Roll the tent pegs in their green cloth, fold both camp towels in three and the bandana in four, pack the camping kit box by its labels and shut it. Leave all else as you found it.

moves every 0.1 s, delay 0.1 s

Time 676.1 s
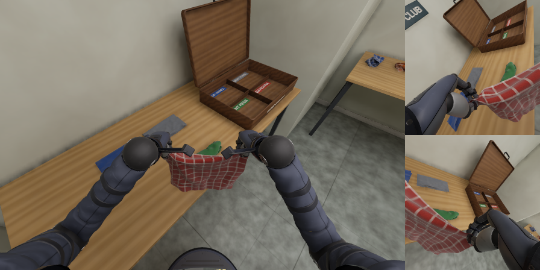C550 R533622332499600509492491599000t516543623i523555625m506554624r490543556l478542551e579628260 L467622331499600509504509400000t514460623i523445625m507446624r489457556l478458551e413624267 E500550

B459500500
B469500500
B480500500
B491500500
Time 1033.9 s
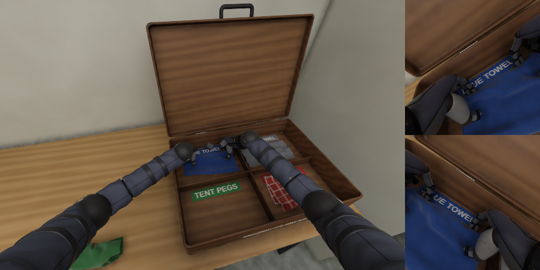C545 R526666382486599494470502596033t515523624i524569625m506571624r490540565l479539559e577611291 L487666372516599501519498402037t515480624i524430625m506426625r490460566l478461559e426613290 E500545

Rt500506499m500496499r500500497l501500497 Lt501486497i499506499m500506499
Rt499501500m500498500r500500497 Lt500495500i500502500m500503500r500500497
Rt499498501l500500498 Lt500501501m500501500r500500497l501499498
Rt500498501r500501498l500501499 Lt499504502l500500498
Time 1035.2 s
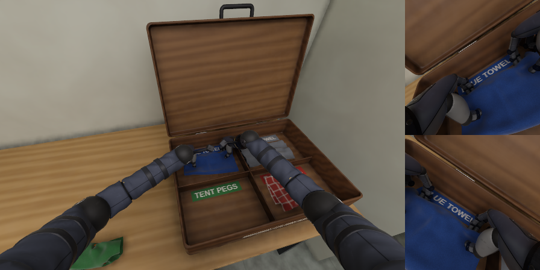C545 R526666382486599494470502595024t515528624i524566625m506567625r490541563l478540557e577611291 L488666370516599502519499402043t515482625i523423625m506424625r490459563l479462558e425614289 E500545

R500501500t500499500 Lt499505500m500495501r499500502
L500501498t499510500i500494500m500490501e498498501
Rl501500501 L501501495t500511500m500489501r500500502
Lt500509499m500489500
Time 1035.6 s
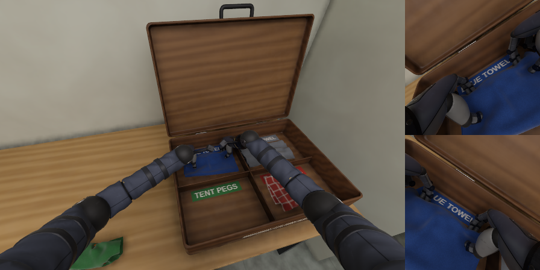C545 R526666382485599494470502595024t515527624i524566625m506567625r490541564l478540558e577611291 L488666369516599502519499402056t515490624i523419626m506419625r490459565l478461559e425614289 E500545

Lr500501501
hold
Rr500499501 Lt500496501i500502500m500500501
R500500500 L499500500t500488501i500504500m500505501r500500498l501499498
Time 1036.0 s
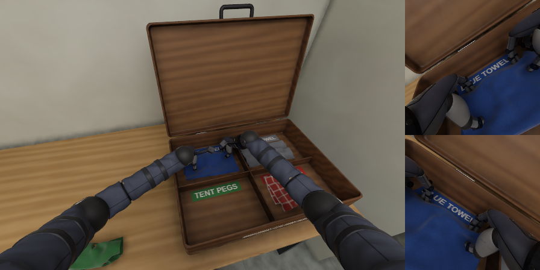C545 R526666382485599494470502595025t515527624i524566625m506567625r490541564l479540558e577611291 L488666368516599502519499402066t515496624i523416626m506413625r490460566l478461559e424614289 E500545

R500494500501500500500 L499493500t501483500i500507500m500508500r500500497
R500486500502500500500 L500487500500500501500t501485499i500506499m500509499r500500497l501499497
R500487500t500497501i500504500m500503500r500500501l500499501 L500487501i500506499m500507499r500500497
Rt500496501i500505500 L500494500501500500500t499511500i500493500m500495500r500500502l500500502
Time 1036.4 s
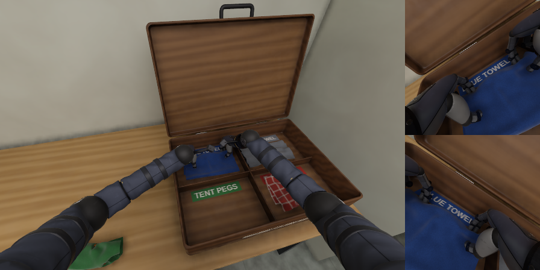C545 R526663381486599495470500595025t515527624i524566625m506567625r490540565l479540559e579611290 L488663368515599502519500402041t516479624i523424625m506421625r490460563l479460556e424613289 E500545

Ri500504500 Lr500500502
Rm500501500 Lm500494501r500500502l500500502
Lr500500502l500500501
hold
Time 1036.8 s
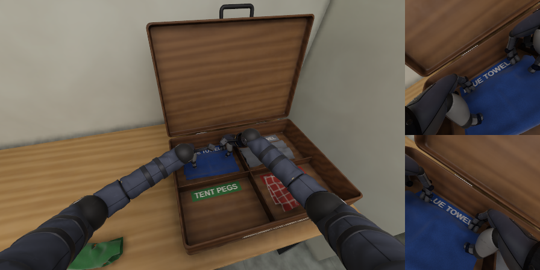C545 R526662382486599495470500595032t515523625i524570625m506570625r490540566l479539560e579611290 L488662368515599503519500402059t515490624i523416625m506415625r490460565l479460559e424613289 E500545

R500497499501500501500t500495500i500505500m500505500 L500497499
R501489495502500501500t500487500i500513500m500514500 L501489498502500501500
R502482492504500501500t500487500i500513500e516500492 L501482497504500501500
R502479490505500501500 L501480496504500501500
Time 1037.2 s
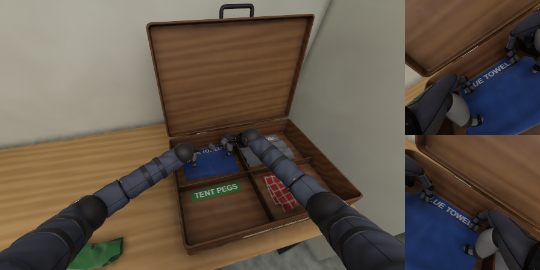C545 R526659380485599498470498595049t515515625i524579625m506580626r490540566l479539560e582611288 L488659368515599505519502402060t515491624i523416625m506415625r490460566l479461559e423613289 E500545

R502479490504500501500 L501479496504500501500
R502480491504500501500 L501479496505500501500
R502483492503500501500 L500483496504500501500
R501490496502500501500 L500491498
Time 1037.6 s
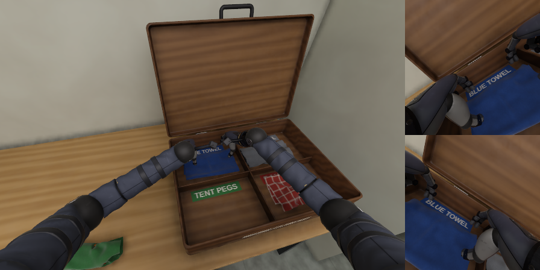C545 R527650377483598505471491595060t515509625i524584625m506584625r490540566l479539560e588611285 L488650366513598512519510402060t515491624i523416625m506415625r490460566l479461559e421613289 E500545

R500497499
L501500500500500500500
hold
R500497500t500494500i500506500m500506500 L500497499t500505500i500494500m500495500
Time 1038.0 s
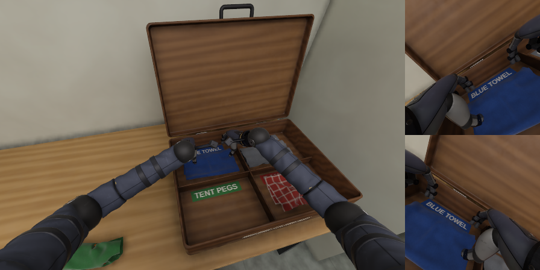C545 R527649376482598506471489595060t515509625i524584625m506584625r490540566l479539560e588611284 L488649366513598513519510402060t515491624i523416625m506415625r490460566l479461559e421613289 E500545

R502486499498500499500t500491500i500509500m500509500 L499486498499500500500t500509500i500491500m500491500e496494506
R503476498497500499500 L498476497497500499500e495490509
R503472498497500499500 L498473497496500499500
R501474496497500499500 L494474496497500500500
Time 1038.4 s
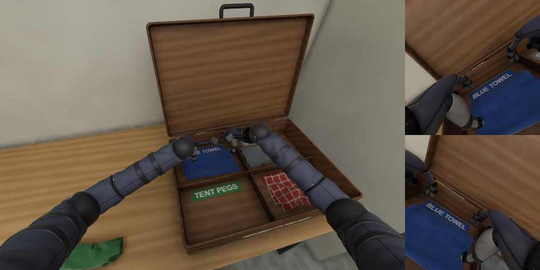C545 R528642375483599503471492595077t515501625i524593625m506592625r490540566l479539560e590608287 L488642365514599510519507402077t515499624i524408625m506407626r490460566l479461559e419609291 E500545

R493479492497500499500 L485479492497501500500
R485484487498501498500 L476484488497503501500
R480486485499501498500 L472487487498503501500
R480486485499500498500 L472487487498503501500
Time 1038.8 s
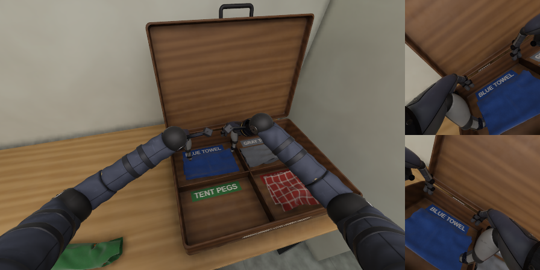C545 R524633371486599500472496596078t515500625i524593625m506593625r490540566l479539560e588607289 L480633361513599506517504401078t515500624i524407625m506407625r490460566l479461559e411607290 E500545

R481486485498500498500 L473486487498503502500
R483487485498501498500 L474486487498503502500e474489492
R482487485499501498500 L474486487497503501500e474488492
R484487487499500498500 L477488488498502501500e479490492
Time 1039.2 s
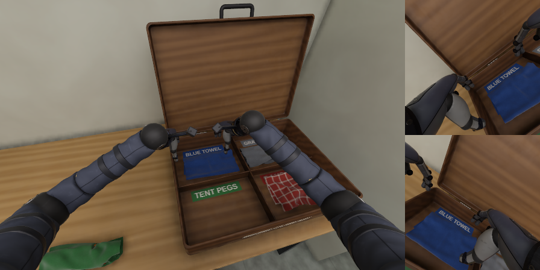C545 R516627364489599498472499596078t515500625i524593625m506593625r490540566l479539560e585607291 L468627355511599503512502401078t515500624i523407625m506407625r490460566l479461559e399603286 E500545

R491493492 L486493493499501501500
hold
R501501500
R501500501
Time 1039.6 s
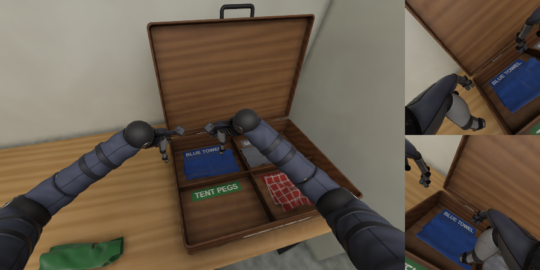C545 R513625362490599497472500596078t515500625i524593625m506593625r490540566l479539560e584606292 L464625353510599501511500401078t515500624i523407625m506407625r490460566l479461559e397601285 E500545

hold
hold
R499499499
R499499499 L500499500
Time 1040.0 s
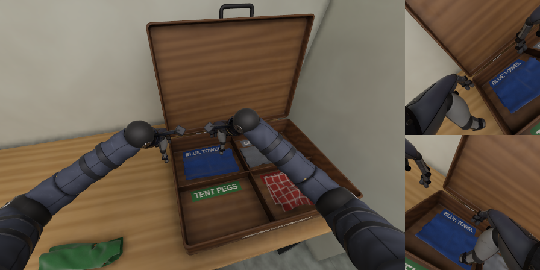C545 R513624362490599497472500596078t515500625i524593625m506593625r490540566l479539560e584606292 L464625353510599501511500401078t515500624i523407625m506407625r490460566l479461559e397601285 E500545

hold
L499500500
hold
hold
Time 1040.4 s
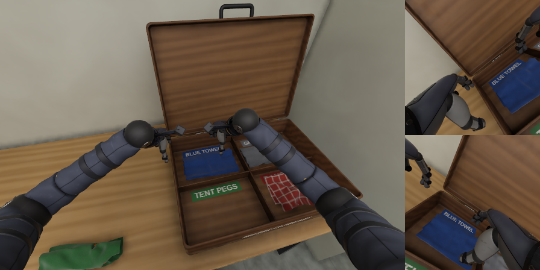C545 R513624361490599497472500596078t515500625i524593625m506593625r490540566l479539560e583606292 L463624353510599501511500401078t515500624i523407625m506407625r490460566l479461559e396601284 E500545

B495500507
B484500523
R499499498 B471499541
R497497495 B461498554
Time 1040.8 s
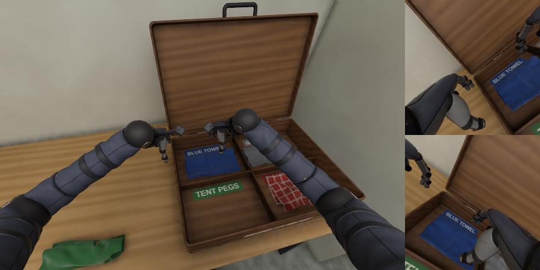C546 R512625361490599497472500596078t515500625i524593625m506593625r490540566l479539560e581606290 L463625352510599500511499401078t515500624i523407625m506407625r490460566l479461559e394601278 E500545

R496496495 L497497494 B457498559
B459498555
B466499545
B478499528
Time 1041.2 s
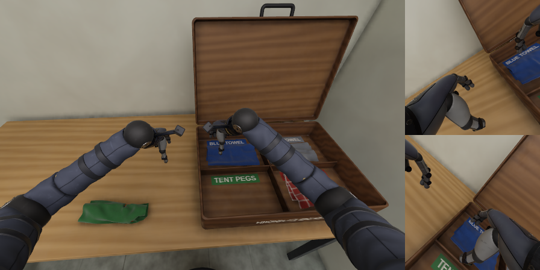C545 R512624362490599498472500596078t515500625i524593625m506593625r490540566l479539560e583606294 L463624353511599502511500401078t515500624i523407625m506407625r490460566l479461559e396601283 E500545

R503502503
R503502503 L502502504
hold
hold
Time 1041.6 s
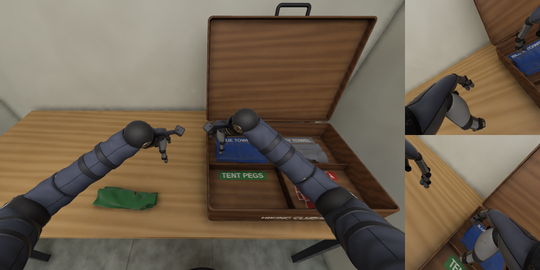C545 R513624361490599497472500596078t515500625i524593625m506593625r490540566l479539560e583606292 L463625353510599501511500401078t515500624i523407625m506407625r490460566l479461559e397601284 E500545

hold
hold
hold
hold
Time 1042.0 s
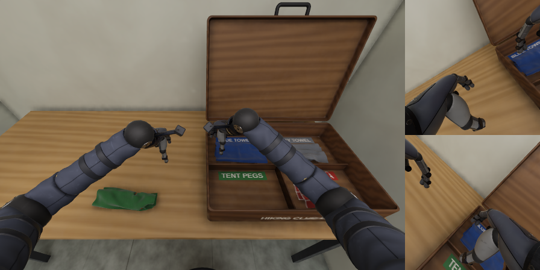C545 R513624362490599497472500596078t515500625i524593625m506593625r490540566l479539560e583606293 L463624353510599501511500401078t515500624i523407625m506407625r490460566l479461559e397601285 E500545

hold
hold
R486500491500502500500 L485500495500502501500
R473502484500504499500 L471502491499504501500
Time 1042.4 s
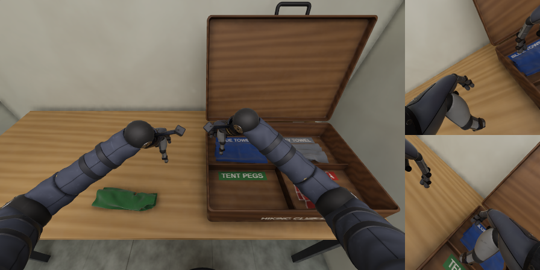C545 R512624361490599497473500596078t515500625i524593625m506593625r490540566l479539560e582607293 L463625352510599501510500401078t515500624i523407625m506407625r490460566l479461559e394601283 E500545

R467503481499505498500 L464502489499505501500
R467502481499505498500 L464502489499505501500
R468502481499505499500 L465502490499505501500
R469502481499505499500 L467502490499505501500
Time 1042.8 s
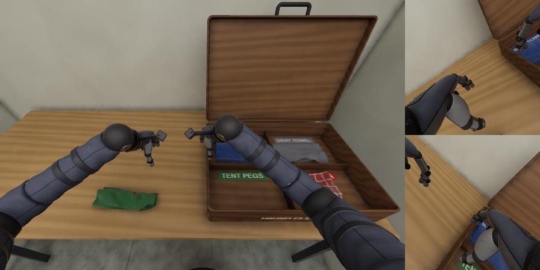C545 R499625353492600497480501598078t515500625i524593625m506593625r490540566l479539560e571610294 L448626348508600499503499400078t515500624i523407625m506407625r490460566l479461559e382596272 E500545

R469502481499504499500 L467502490499505501500
R469502482499504499500 L465502490499505502500
R468503482499505499500 L465502490499505502500
R468504481500505499500 L466503490499504501500
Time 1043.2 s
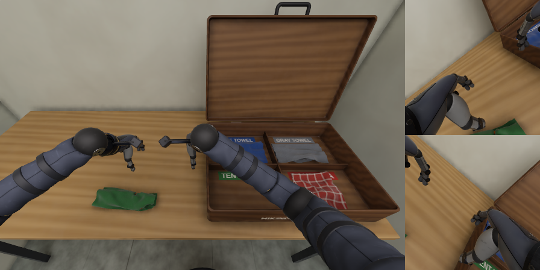C545 R485626345493600496487503599078t515500625i524593625m506593625r490540566l479539560e558612294 L432626343506600497496497400078t515500624i523407625m506407625r490460566l479461559e372587261 E500545

R468507480500504499500e473502498 L466507487499504500500
R468510480500503500500e475501497 L466510485500503500500
R467512479501503500500e478497501 L465512484501503500500
R466513479501503500500e480492506 L465513485501503500500
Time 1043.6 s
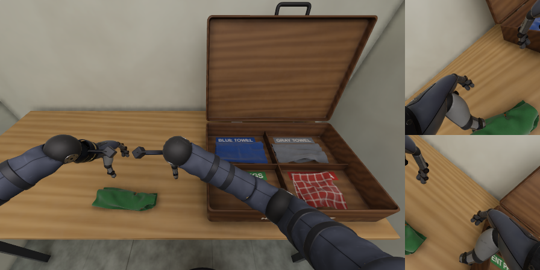C545 R470630336493600496493503600078t515500625i524593625m506593625r490540566l479539560e547612294 L417630338505600497490497401078t515500624i523407625m506407625r490460566l479461559e364575248 E500545

R467512479501502500500e479488508 L465513485500502500500
R467512479500502500500e478486507 L465513484500502500500
R467512479500503501500e475485506 L465512484501503500500
R469513480500503501500e475486505 L467513485501503500500
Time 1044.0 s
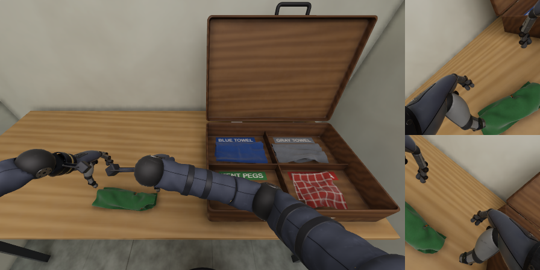C545 R455636327494600498497502600078t515500625i524593625m506593625r490540566l479539560e537606297 L402636331505600497486498401078t515500624i523407625m506407625r490460566l479461559e360560240 E500545

R479518486500502500500e484490503 L478518490500502500500
R490523493500501500500e493494503 L490523495
R496525497500501500500e498497502 L497526498500501500500
R498523497e498501498 L497524499500501500500
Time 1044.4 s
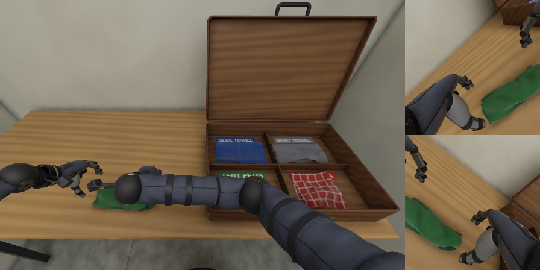C545 R448644322493600499500501600078t515500625i524593625m506593625r490540566l479539560e532602298 L394644327505600497483498401078t515500624i523407625m506407625r490460566l479461559e360559239 E500545

R498514497e499502497 L498514499500501500500
hold
R500500499 L501500499
hold
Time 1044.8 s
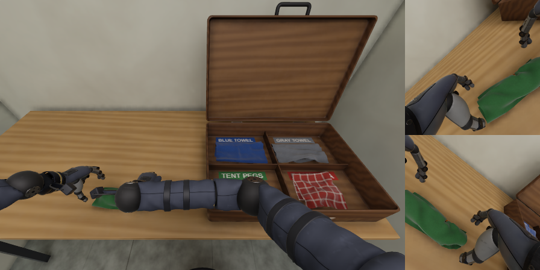C545 R447650321493600499500501600078t515500625i524593625m506593625r490540566l479539560e532603297 L393650327505600497482498402078t515500624i523407625m506407625r490460566l479461559e360562239 E500545

hold
hold
hold
R501499500
R502500500 L501499501
